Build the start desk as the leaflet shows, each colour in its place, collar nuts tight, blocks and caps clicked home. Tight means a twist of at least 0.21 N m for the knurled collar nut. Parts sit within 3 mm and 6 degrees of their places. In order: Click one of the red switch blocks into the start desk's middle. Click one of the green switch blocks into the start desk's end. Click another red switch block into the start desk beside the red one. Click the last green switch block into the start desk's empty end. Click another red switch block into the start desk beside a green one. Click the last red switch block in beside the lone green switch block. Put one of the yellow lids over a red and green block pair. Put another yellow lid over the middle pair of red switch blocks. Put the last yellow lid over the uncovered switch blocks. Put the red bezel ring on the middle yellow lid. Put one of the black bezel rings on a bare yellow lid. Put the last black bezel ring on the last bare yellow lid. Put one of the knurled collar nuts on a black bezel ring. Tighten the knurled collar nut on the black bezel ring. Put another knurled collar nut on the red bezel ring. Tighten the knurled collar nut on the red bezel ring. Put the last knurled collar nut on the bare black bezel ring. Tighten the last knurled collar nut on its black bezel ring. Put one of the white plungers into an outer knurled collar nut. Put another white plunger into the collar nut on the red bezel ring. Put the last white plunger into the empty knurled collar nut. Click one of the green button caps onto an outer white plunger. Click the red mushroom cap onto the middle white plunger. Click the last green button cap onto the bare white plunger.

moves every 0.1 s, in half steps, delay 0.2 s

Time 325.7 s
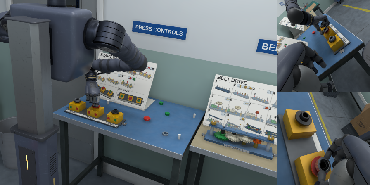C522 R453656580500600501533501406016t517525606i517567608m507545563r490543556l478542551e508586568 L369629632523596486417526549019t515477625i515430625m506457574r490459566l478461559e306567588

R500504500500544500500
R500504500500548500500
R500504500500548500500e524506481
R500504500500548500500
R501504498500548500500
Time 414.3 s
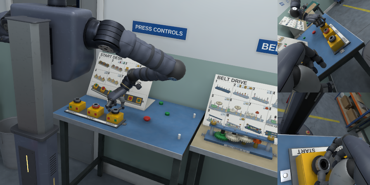C522 R482656568500600499409500459016t517525607i518567608m507545563r490543556l478542551e548579525 L370629632523596486417526549019t515477625i515430625m506457574r490459566l478461559e306567588

R498500499500548500500
R498500499502546501500
R498500499502546501500
R497500501500548500500e509488471
R497500501500548500500
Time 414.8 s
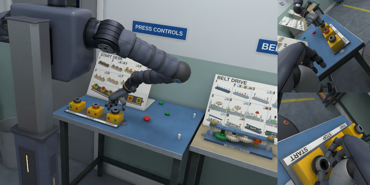C522 R482656568500600500400500503016t517525606i518567608m507545563r490543556l478542551e551577514 L370629632523596486417526549019t515477625i515430625m506457574r490459566l478461559e306567588

R497500501502546501500
R497500501502546501500
R497500501501548498500
R497500501501548498500
R497502501502548501500
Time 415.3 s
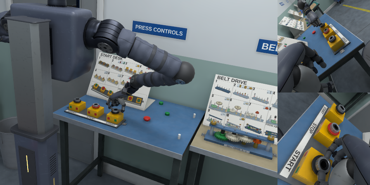C522 R483656568499600500411499546016t517525607i518567608m507545563r490543556l478542551e553575506 L370629632523596486417526549019t515477625i515430625m506457574r490459566l478461559e306567588

R497502501502548501500
R497502501501548498500
R497502501501548498500
R497502501501548498500
R497500501501548498500
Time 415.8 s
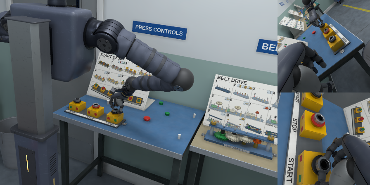C522 R483657568499600500441500581016t517525606i518567608m507545563r490543556l478542551e551580496 L370629632523596486417526549019t515477625i515430625m506457574r490459566l478461559e306567588

R499500502501548498500
R499500502503548499500
R497500501503548499500
R497500501501548498500e468542492
R499500502500548500500
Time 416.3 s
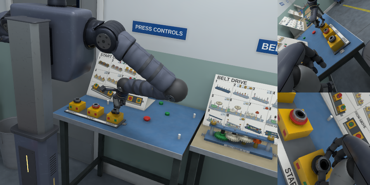C522 R483657567499600500483500598016t517525606i518567608m507545563r490543556l478542551e544590488 L369629632523596486417526549019t515477625i515430625m506457574r490459566l478461559e306567588

R499500502500548500500
R499500502499548497500
R499500502499548497500
R499500502501542498500
R499500502501532498500
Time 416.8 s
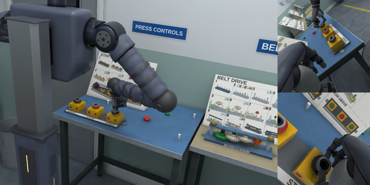C522 R483657567499600500527500596016t517525607i518567608m507545563r490543556l478542551e534601486 L369629632523596486417526549019t515477625i515430625m506457574r490459566l478461559e306567588

R499500502499522497500
hold
R498500504500502500500
hold
R501500503
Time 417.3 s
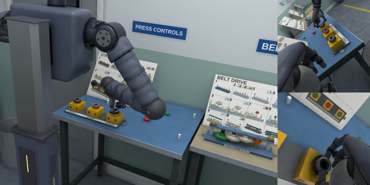C522 R483657567500600500551500586016t516525606i518567608m507545563r490543556l478542551e526608486 L369629632523596486417526549019t515477625i515430625m506457574r490459566l478461559e306567588

hold
Rt501504498i501495498
Rt499500500i500499500
Rt500498500i500501500
Rt499497500i499503500
Rt499496500i499504500
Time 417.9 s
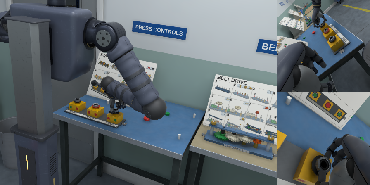C522 R483657567500600501551500586017t516525607i517568608m507545563r490543556l478542551e526608486 L369629632523596486417526549019t515477625i515430625m506457574r490459566l478461559e306567588

Rt499493500i499508499m500499503r500499502l500499501
Rt499492501i499508500m500499506r500497503l501497503
Rt500496500m500500506r500498506l500499504
Ri500502500m500500506r500499504l501499503
Rm500500505r500500503l500501504
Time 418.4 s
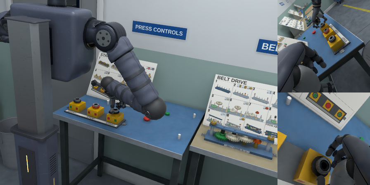C522 R483657567500600500551500586030t515516607i516577608m507544567r490541558l478540553e526608486 L369629632523596486417526549019t515477625i515430625m506457574r490459566l478461559e306567588

R500500500500496500500r500500502l501499504
R500500500500490500500m500500502r500500502l501499504
R500500500500478500500r500500502
R499500502500468500500r500500502l500500501
R501498503500458500500r500500502
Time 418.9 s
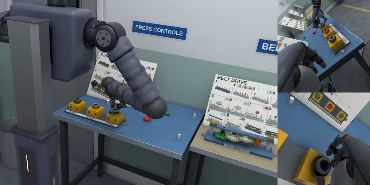C522 R483657567500600500546500589030t515516607i516578608m507544574r490540564l479539559e527607486 L369629632523596486417526549019t515477625i515430625m506457574r490459566l478461559e306567588

R499498502500448500500e554450508
R498500504502442501500
R498500504501442503500
R499500502499442502500
R500500500500442500500
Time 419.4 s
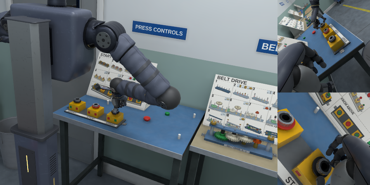C522 R483657568500600501502499600030t515516607i516578608m507544574r490540566l479539559e539597487 L369629632523596486417526549019t515477625i515430625m506457574r490459566l478461559e306567588

R502500501500442500500
R500500500499442502500
R500500500499442502500
R500500500501442503500
R500500500500442500500
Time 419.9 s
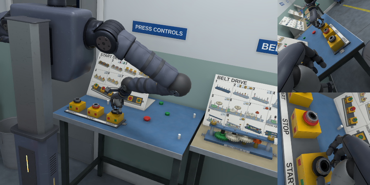C522 R483657568500600500449500586030t515516607i516578608m507544574r490540566l479539559e548584493 L369629632523596486417526549019t515477625i515430625m506457574r490459566l478461559e306567588

R499498502500442500500
R497498501499442502500
R497500501499442502500
R498500499500440500500
R498498499500440500500
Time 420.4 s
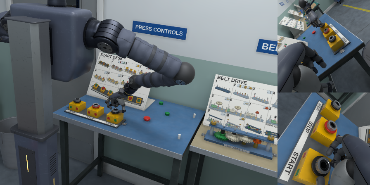C522 R482657568500600500411500546030t515516607i516578608m507544574r490540566l479539559e553576505 L369629632523596486417526549019t515477625i515430625m506457574r490459566l478461559e306567588

R498498499499442502500
R498500499500442500500
R498502499500440500500e489506551
R498502499498440499500
R498500499498442499500
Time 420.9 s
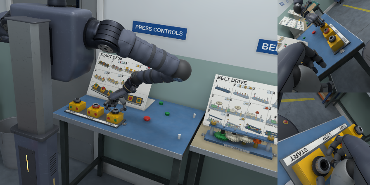C522 R482656568499600501400499492030t515516607i516578608m507544574r490540566l479539559e552576516 L369629632523596486417526549019t515477625i515430625m506457574r490459566l478461559e306567588

R498498499500442500500
R499500497500442500500
R498500499500444500500
R498500499498442499500
R500500500499442497500e476498553
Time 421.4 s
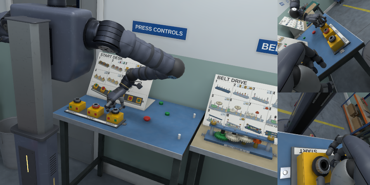C522 R482657568499600500420499440030t515516607i516578608m507544574r490540566l479539559e547578530 L369629632523596486417526549019t515477625i515430625m506457574r490459566l478461559e306567588

R501500498501444498500
R499500497500442500500
R499500497500442500500
R501500498500442500500
R499500497498442499500e474494541
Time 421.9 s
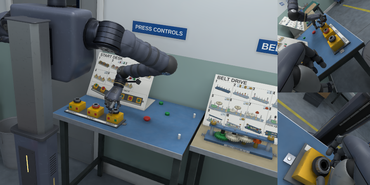C522 R481657567499600500464500407030t515516607i516578608m507544574r490540566l479539559e541579542 L369629632523596486417526549019t515477625i515430625m506457574r490459566l478461559e306567588

R500500500499444497500
R500500500501448498500
R501500498500454500500
R502498496500464500500
R501498498500474500500
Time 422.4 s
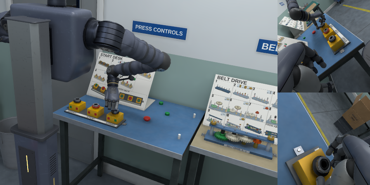C522 R482657567500600500516500401030t515516607i516578608m507544574r490540566l479539559e534578552 L369629632523596486417526549019t515477625i515430625m506457574r490459566l478461559e306567588

R501500498500484500500
hold
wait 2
Rt501505499i500495500
hold
Rt501505500i501495500
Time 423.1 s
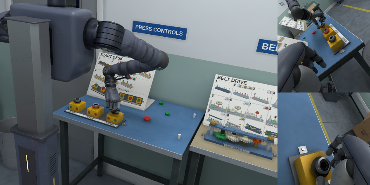C522 R482656567500600500533500406030t515516607i516578608m507544574r490540566l479539559e532577555 L369629632523596486417526549019t515477625i515430625m506457574r490459566l478461559e306567588

Rt501503500i501495500
Ri501495500
Rt500502500i500495500
R500500500t499497500i500495500
Rt500498500i500499500
